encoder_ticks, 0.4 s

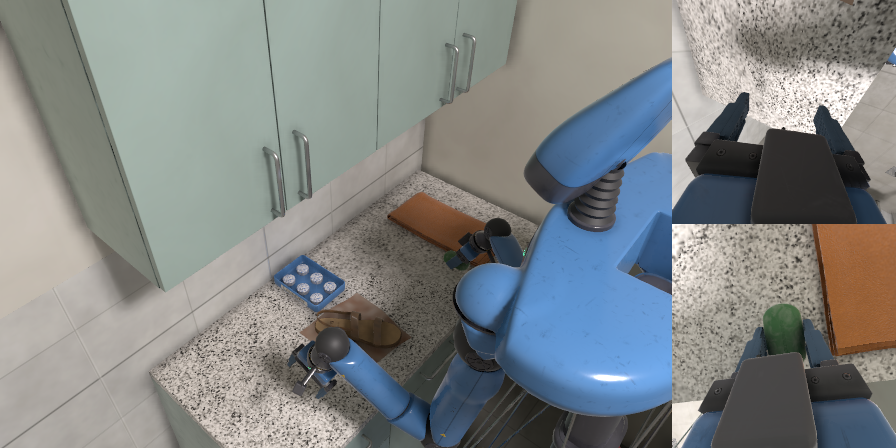R joints 28 -8 121 14 -85 -26, 454 -352 973, 52 0 -86, 0 -100 0, 53. L joints 20 2 131 7 -111 -106, 457 323 1068, 40 2 -92, -92 0 -40, 94. Torso joints 776. Camera -166 847 2271, 52 -54 -66, -74 -68 -3
2363,1956,3421,2205,1085,1756,53,2273,2072,3544,2130,788,845,94,776

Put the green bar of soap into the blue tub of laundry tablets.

2223,2037,3432,2149,1014,1881,44,2274,2072,3544,2131,787,845,94,776
